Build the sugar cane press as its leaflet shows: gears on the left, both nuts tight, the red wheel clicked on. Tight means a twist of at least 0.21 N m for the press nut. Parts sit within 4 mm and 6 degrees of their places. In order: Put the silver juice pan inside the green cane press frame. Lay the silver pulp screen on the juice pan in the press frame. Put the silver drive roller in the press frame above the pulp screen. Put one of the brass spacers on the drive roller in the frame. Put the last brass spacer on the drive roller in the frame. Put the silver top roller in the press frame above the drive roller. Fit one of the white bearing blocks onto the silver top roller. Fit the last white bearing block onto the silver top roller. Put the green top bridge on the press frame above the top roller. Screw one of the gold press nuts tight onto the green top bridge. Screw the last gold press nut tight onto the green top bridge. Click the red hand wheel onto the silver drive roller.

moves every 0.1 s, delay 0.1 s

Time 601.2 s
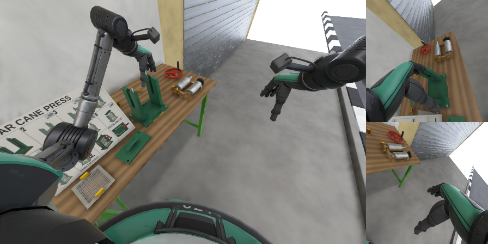C550 R573567327500600500518500598096t515488623i521606624m504606625r487607622l472604602e620556242 L464566370500600499482499402096t515512623i521394624m504394625r487393622l472396602e422574294 E510548

B545509499
B544509499
B542509499
B540508500
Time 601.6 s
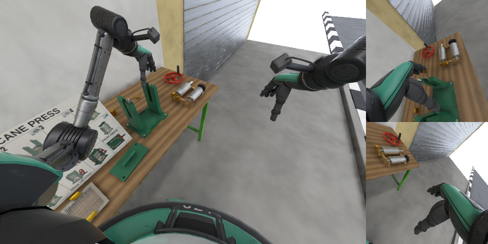C550 R573567327500600500518500598096t515488623i521606624m504606625r487607622l472604602e620556242 L465566370500600499482499402096t515512623i521394624m504394625r487393622l472396602e422574294 E510548

B538508500
B536507500
B533507499
B530506500
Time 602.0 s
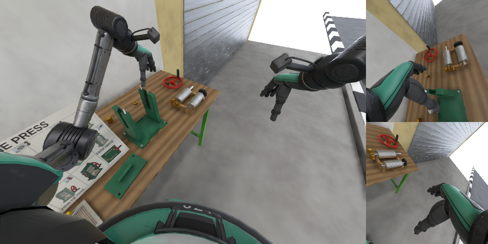C550 R573567327500600500518500598096t515488623i521606624m504606625r487607622l472604602e620556243 L465566370500600499482499402096t515512623i521394624m504394625r487393622l472396602e422574295 E510548

B527506500
B524505500
B521505499
B517504500
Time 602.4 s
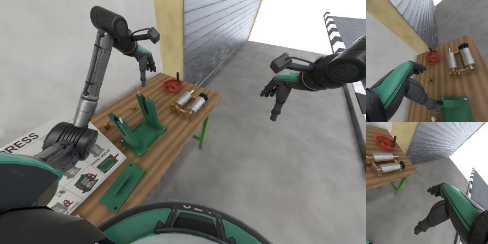C550 R573567327500600500518500598096t515488623i521606624m504606625r487607622l472604602e620556243 L465566370500600499482499402096t515512623i521394624m504394625r487393622l472396602e422574295 E510548

B514503500
B510501500
B506501500
hold
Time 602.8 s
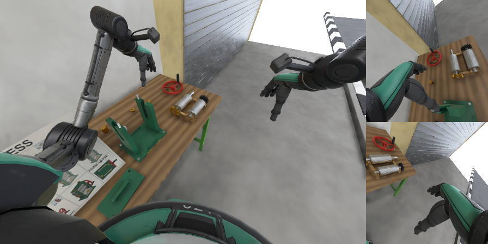C550 R573567327500600500518500598096t515488623i521606624m504606625r487607622l472604602e620556244 L465566370500600499482499402096t515512623i521394624m504394625r487393622l472396602e422574296 E510548

hold
hold
hold
hold
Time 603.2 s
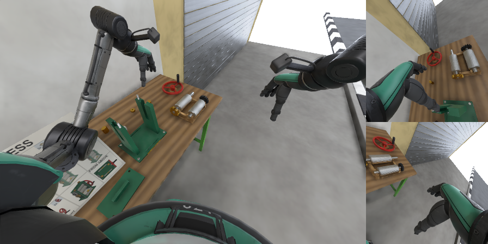C550 R573567327500600500518500598096t515488623i521606624m504606625r487607622l472604602e620556245 L465566370500600499482499402096t515512623i521394624m504394625r487393622l472396602e423574297 E510548

hold
Lt500502500i500497499m500499500
Lt500508496i500490495m500494497r500497499l500499499
Lt500516491i500483489m500487492r500492495l499494496
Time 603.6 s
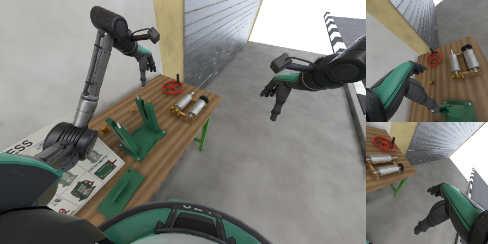C550 R573567327500600500518500598096t515488623i521606624m504606625r487607622l472604602e620556245 L465566370500600499482499402096t515513623i521393624m504393625r487393622l472396602e422574297 E510548

Lt503520487i500480485m500480486r500482488l498487490
Lt500517487i500485487m500485488r500480485l498483486
Lt501510491r500486489l498485485
Lt498504495i500496496m500494495r500493494
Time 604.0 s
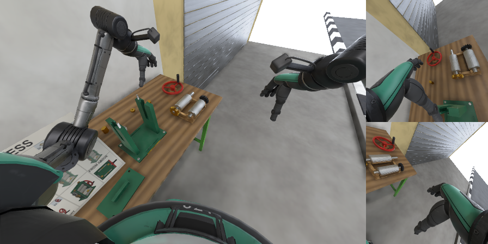C550 R573567327500600500518500598096t515488623i521606624m504606625r487607622l472604602e620556245 L465566370500600499482499402096t516534609i521373609m504374612r487374609l470382592e422574297 E510548

Lt497501498r500497497l499495494
Lt499501499r500498498
R506497499501496500500 L493498501500494500500
R514494499503490501500 L482495502500487500500
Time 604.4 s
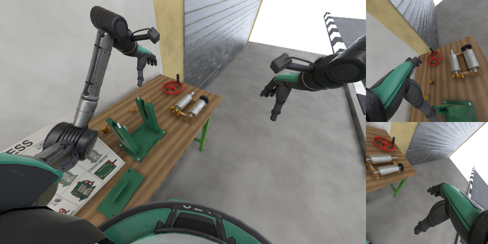C550 R573567327500600500518500598096t515488623i521606624m504606625r487607622l472604602e620556245 L464566370500600499483499401096t514536606i521370607m504370608r487370604l469376585e422574297 E510548

R525491498505483502500 L469492504500478500500l500499498
R533488496507478503500 L460490505500470501500
R539485496508474504500 L454489506500466501500
R542483496508472504500 L452488506500464501500
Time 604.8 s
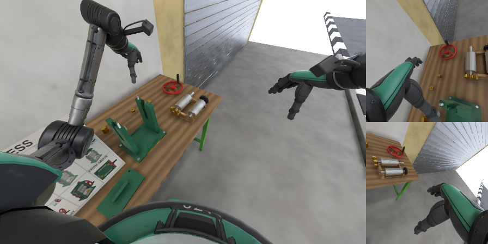C550 R583563326496600507493493599096t515488623i521606624m504606625r487607622l472604602e625550232 L451563372500600499516499401096t515537606i521370607m504370608r487369604l470377586e420572297 E510548

R541483498508473505500e505474470 L451489504500465501500e477477503
R538484500507474505500e499503490 L450491501500466501500e452458497
R532487500506478505500e497520504 L445494494500467501500e438447486
R525490499505482504500 L440498485499470501500e443452477
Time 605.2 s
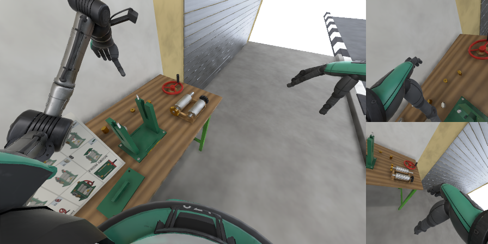C550 R598557325486598514457481588096t515488623i521606624m504606625r487607622l472604602e627540219 L431559373499600499560500420096t515537606i521370607m504370608r487369604l470377586e410563298 E510548

R516494498503488502500 L441502474499475500500e452465468
L445505466500481500500e459477462
R502499499 L448506462500485500500
R500500499 L448508461499487500500
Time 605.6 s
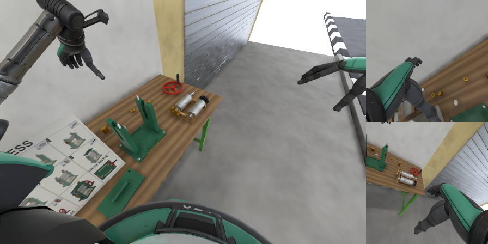C550 R604554325481597516446476581096t515488623i521606624m504606625r487607622l472604602e627546222 L408560363499600499583501444096t515537606i521370607m504370608r487369604l470377586e390547286 E510548

L450508462499487500500
L453508464499488500500
L455508464499487500500e485422445
L454510462499485500500e497429452
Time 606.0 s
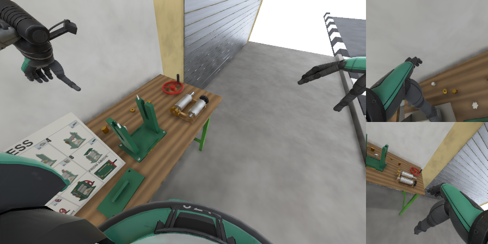C550 R604554325481597516446476581096t515488623i521606624m504606625r487607622l472604602e627546222 L389563348499600498591500459096t515537606i521370607m504370608r487369604l470377586e377532265 E510548

L453515459500481500500e503450459
L454521459500476500500
L457527460500472500500
L461533461499469500500
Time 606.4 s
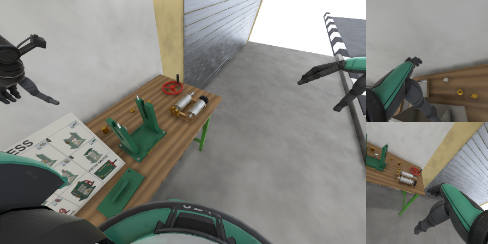C550 R604554325481597516446476581096t515488623i521606624m504606625r487607622l472604602e627546223 L370570332500600499599500487096t515537606i521370607m504370608r487369604l470377586e376509248 E510548

L464536462499467500500
L466538462499465500500
L466539462499465501500
L467539462499465501500
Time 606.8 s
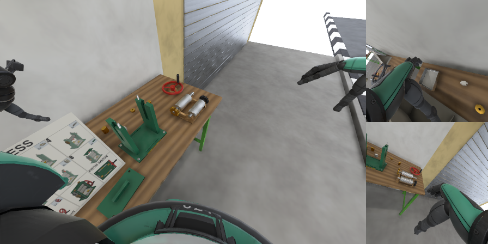C550 R604554325481597516446476581096t515488623i521606624m504606625r487607622l472604602e627546222 L355585317501600499594499533096t515537606i521370607m504370608r487369604l470377586e377507245 E510548

L467540463499467500500
L468541464499471500500
L470543465499476501500
L473545467500481501500
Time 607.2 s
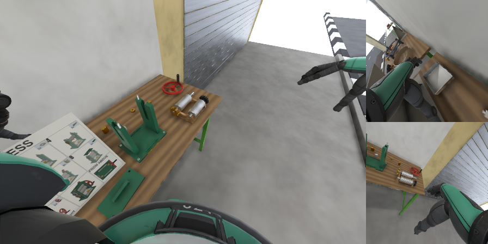C550 R604554325481597516446476581096t515488623i521606624m504606625r487607622l472604602e627546222 L342602302502600499571500570096t515537606i521370607m504370608r487369604l470377586e376511248 E510548

L477542470500486500500
L482534476500491500500
L489523485500495500500
L495511493
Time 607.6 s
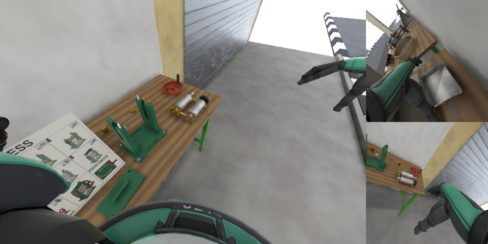C550 R604554325481597516446477581096t515488623i521606624m504606625r487607622l472604602e627546222 L333618291502600499557500582096t515537606i521370607m504370608r487369604l470377586e375517251 E510548

L499503498
hold
hold
L498510500500499501500
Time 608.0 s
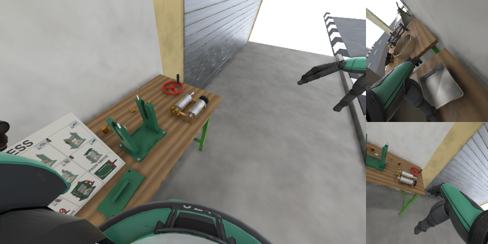C550 R604554325481597516446477581096t515488623i521606624m504606625r487607622l472604602e627546222 L333619290502600499557500582096t515537606i521370607m504370608r487369604l470377586e374518251 E510548

L496522500
L497530500499499500500
L498530500
L499525500
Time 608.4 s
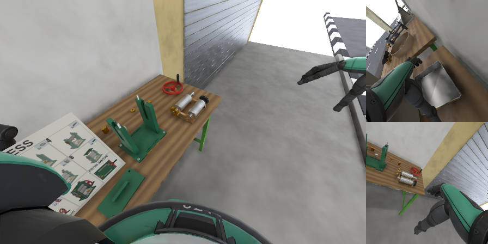C550 R604554325481597516446477581096t515488623i521606624m504606625r487607622l472604602e627546222 L331628290502600499555500583096t515537606i521370607m504370608r487369604l470377586e374523254 E510548

L500518499
L500508500
L501503500
hold
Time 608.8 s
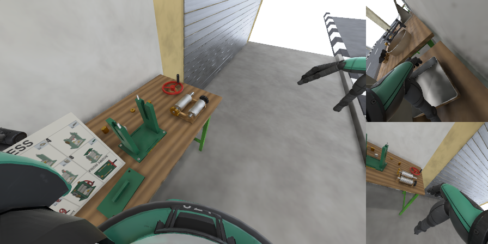C550 R604554325481597516446477581096t515488623i521606624m504606625r487607622l472604602e627546222 L331635290501600498555501583096t515537606i521370607m504370608r487369604l470377586e374529257 E510548

hold
hold
Lt500495505i500505505m500505505r500505505l502506506
hold
Lm500505504l501505506
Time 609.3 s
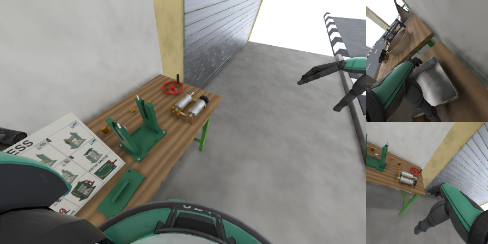C550 R604554325481597516446477581096t515488623i521606624m504606625r487607622l472604602e627546222 L331635290501600499555500583096t515535608i521372609m504372611r487371606l471381590e374529257 E510548

Lt500497503i500506505m500506505r500505504l500506505
Lt500497502i500506504m500506504r500505504
Lt500497502i500506504m500505504r500505504
Lt500496502i500501501m500506504r500505504l500505504
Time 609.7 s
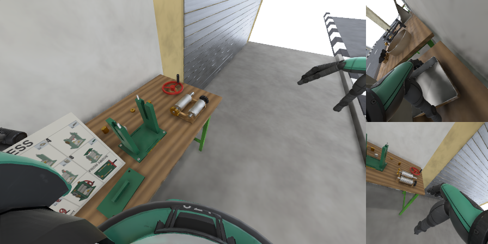C550 R604554325481597516446477581096t515488623i521606624m504606625r487607622l472604602e627546222 L331635290501600499555501583096t515530612i521378614m504379616r487378612l472389597e374529257 E510548

Lm500505503r500505504l500505504
Lt500496502m500501500r500506504
Lt500496503r500506504l500506504
Lt500496503r500501500l500505503
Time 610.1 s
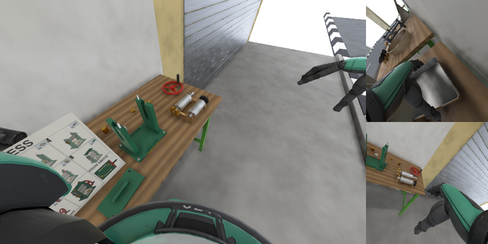C550 R604554325481597516446477581096t515488623i521606624m504606625r487607622l472604602e627546222 L331635290501600498555501583096t515526615i521379615m504382618r487383616l472394601e374529257 E510548

Lt500495503i500504502m500502501r500503501l500495496
Lt501488505i500509504m500505502r500505502
Lt501478507i500514506m500508503r500505502l500493495
Lt501475507i500513505m500508502r500505502
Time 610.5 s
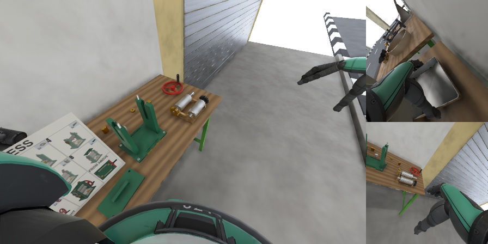C550 R604554325481597516446477581096t515488623i521606624m504606625r487607622l472604602e627546222 L331635290501600499556500583096t515522617i521382616m504383618r487383616l472391599e374529257 E510548

Lt501474507i499514506m500509503r500506502l500500501
Ll500502501
hold
hold
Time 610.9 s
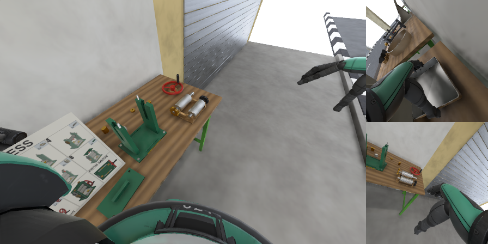C550 R604554325481597516446477581096t515488623i521606624m504606625r487607622l472604602e627546222 L331634290501600498556501583096t515521618i521383617m504384619r487384616l472392600e374529257 E510548

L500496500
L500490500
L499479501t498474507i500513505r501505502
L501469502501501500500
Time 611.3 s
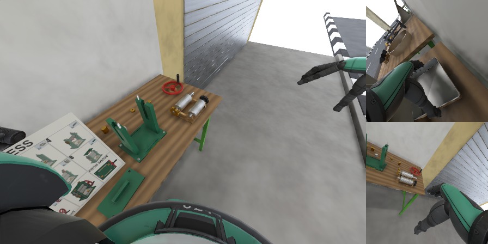C550 R604554325481597516446477581096t515488623i521606624m504606625r487607622l472604602e627546222 L332632290501600498556501583096t517521618i521383617m503384620r487384616l473395601e374528256 E510548

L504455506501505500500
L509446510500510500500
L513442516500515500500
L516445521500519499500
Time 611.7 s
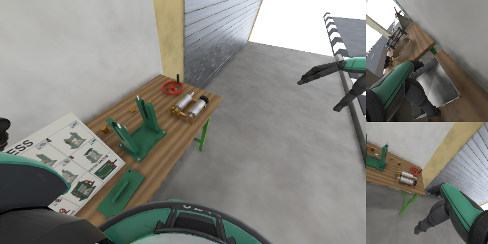C550 R604554325481597516446477581096t515488623i521606624m504606625r487607622l472604602e627546222 L334614293501600499563500578096t515521618i521383617m504384620r487384616l473395601e375517251 E510548

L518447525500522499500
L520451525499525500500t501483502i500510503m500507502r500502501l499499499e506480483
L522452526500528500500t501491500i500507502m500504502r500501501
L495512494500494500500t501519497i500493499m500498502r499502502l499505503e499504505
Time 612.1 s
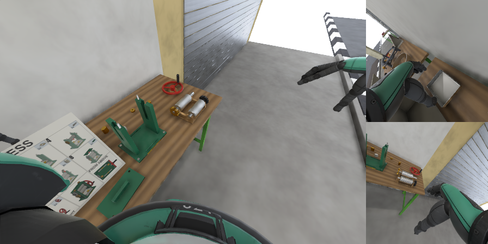C550 R604554325481597516446477581096t515488623i521606624m504606625r487607622l472604602e627546222 L341593303500600498584501554083t515494625i521398623m504393622r488389618l473396602e377506244 E510548

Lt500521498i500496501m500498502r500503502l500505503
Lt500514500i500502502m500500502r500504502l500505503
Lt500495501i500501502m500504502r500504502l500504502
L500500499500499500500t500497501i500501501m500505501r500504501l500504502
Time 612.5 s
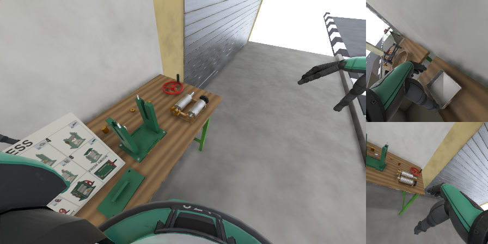C550 R604554325481597516446477581096t515488623i521606624m504606625r487607622l472604602e627546222 L339598300500600498579501562096t515510623i521397624m504393625r488392621l472402605e377506245 E510548

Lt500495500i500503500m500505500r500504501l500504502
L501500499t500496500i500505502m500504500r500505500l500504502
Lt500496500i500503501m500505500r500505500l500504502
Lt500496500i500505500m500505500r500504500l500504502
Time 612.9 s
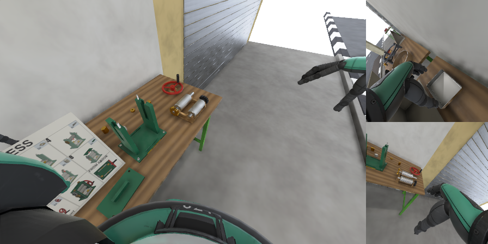C550 R604554325481597516446476581096t515488623i521606624m504606625r487607622l472604602e626546222 L339598300500600499578501562089t515503625i521399626m504399625r488398622l472407608e377507246 E510548

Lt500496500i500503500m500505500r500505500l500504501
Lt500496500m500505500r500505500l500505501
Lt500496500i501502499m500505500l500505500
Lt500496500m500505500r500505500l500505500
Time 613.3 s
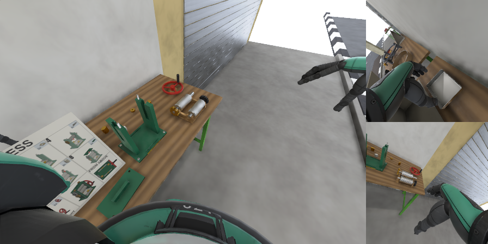C550 R604554325481597516446477581096t515488623i521606624m504606625r487607622l472604602e627546222 L339598300500600499578501562080t515498625i521402626m504405625r488404622l472413609e377507245 E510548

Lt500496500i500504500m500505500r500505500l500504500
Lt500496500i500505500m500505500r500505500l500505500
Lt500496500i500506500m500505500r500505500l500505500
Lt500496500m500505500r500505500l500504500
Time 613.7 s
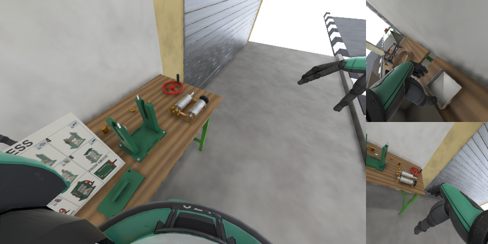C550 R604554325481597516446477581096t515488623i521606624m504606625r487607622l472604602e627545222 L339598300500600499578501562069t515494625i521408625m504411625r488409622l473419609e377507245 E510548

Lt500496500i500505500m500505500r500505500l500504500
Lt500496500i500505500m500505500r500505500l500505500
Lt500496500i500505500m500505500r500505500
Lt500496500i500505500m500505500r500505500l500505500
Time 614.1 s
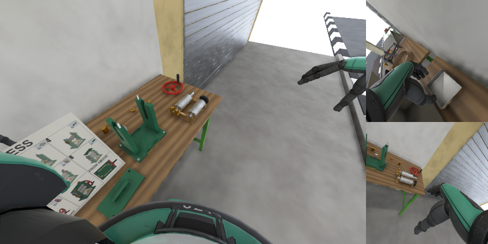C550 R604554325481597516446477581096t515488623i521606624m504606625r487607622l472604602e627546222 L339598300500600499578501562058t515489625i521415625m504417625r488416622l472425609e377507245 E510548

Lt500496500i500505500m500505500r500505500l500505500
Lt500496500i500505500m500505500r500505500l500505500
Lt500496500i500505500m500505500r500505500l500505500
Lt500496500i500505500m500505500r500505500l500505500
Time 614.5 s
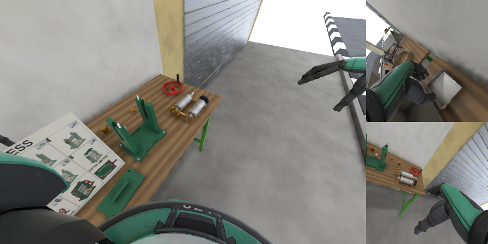C550 R604554325481597516446477581096t515488623i521606624m504606625r487607622l472604602e627546222 L339598300500600499578501562048t515485625i521421625m504423625r488422622l472431609e377507245 E510548

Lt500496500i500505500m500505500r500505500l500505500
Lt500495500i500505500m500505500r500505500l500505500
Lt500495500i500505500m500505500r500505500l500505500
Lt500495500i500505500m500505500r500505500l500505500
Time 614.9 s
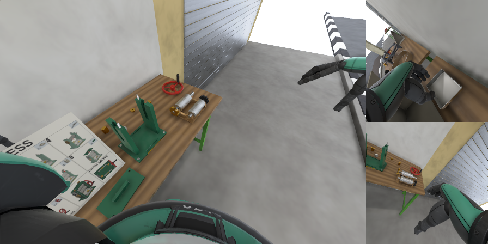C550 R604554325481597516446477581096t515488623i521606624m504606625r487607622l472604602e627546222 L339598300500600499578501562037t515480625i521427625m504429625r488428622l472437609e377507245 E510548

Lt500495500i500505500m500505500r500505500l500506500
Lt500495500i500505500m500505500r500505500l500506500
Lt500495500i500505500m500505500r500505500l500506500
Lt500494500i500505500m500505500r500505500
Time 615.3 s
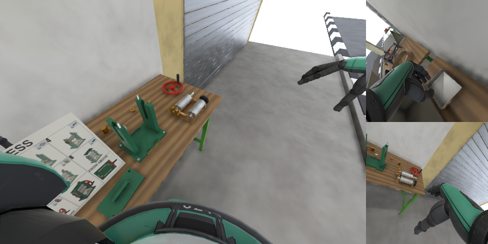C550 R604554325481597516446477581096t515488623i521606624m504606625r487607622l472604602e627546222 L339598300500600499578501562025t515474625i521433625m504435625r488434622l472444609e377507245 E510548

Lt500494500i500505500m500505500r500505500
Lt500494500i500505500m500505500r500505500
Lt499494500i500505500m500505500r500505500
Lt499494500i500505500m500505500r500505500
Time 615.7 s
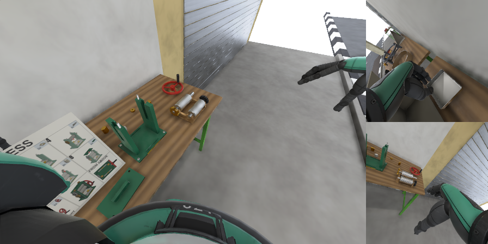C550 R604554325481597516446477581096t515488623i521606624m504606625r487607622l472604602e627546222 L339598300500600499578501562012t516467625i521439625m504441625r488440622l472447609e377507245 E510548

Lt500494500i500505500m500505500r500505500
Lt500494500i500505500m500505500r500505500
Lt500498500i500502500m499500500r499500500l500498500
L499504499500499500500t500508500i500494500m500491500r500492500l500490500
